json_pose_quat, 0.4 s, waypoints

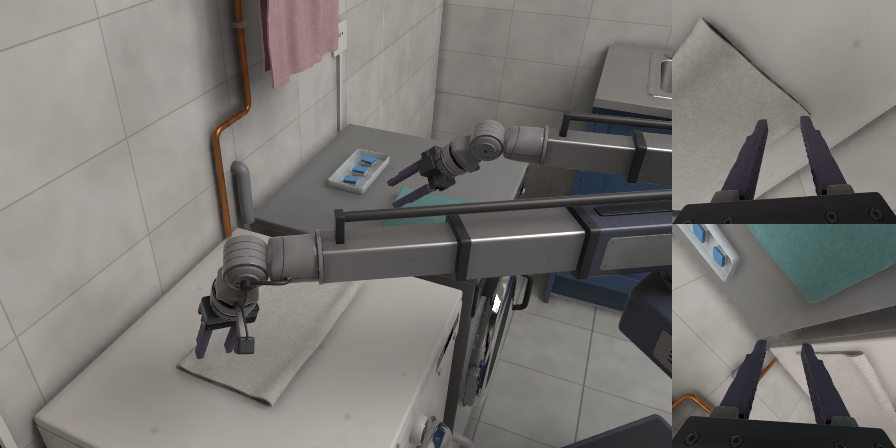R 553 487 982, 53 52 -67, -82 10 -56, 41. L 292 933 922, 31 24 -92, -14 97 21, 38. Camera -420 965 1633, 78 -27 -56, -34 -94 -1
{"right": {"position": [0.553, 0.487, 0.982], "rotation": [0.404, -0.669, 0.623, -0.017], "gripper": 0.041}, "left": {"position": [0.292, 0.933, 0.922], "rotation": [0.167, -0.053, 0.978, 0.114], "gripper": 0.038}}

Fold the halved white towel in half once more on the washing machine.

{"right": {"position": [0.535, 0.373, 0.972], "rotation": [0.376, -0.566, 0.732, 0.049], "gripper": 0.048}, "left": {"position": [0.264, 0.911, 0.905], "rotation": [0.077, -0.264, 0.961, 0.004], "gripper": 0.044}}
